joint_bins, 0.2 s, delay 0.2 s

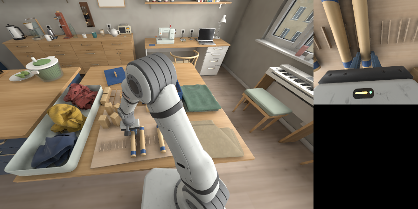R joints -46 33 117 -1 30 -145, 383 334 870, 0 -1 -100, -20 98 -1, 30. Torso joints 509. Base. Head 3 46. Camera 4 154 1542, 70 3 -72, 5 -100 0

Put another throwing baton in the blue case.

128 124 128 128 132 133 0 128 128 128 128 128 128
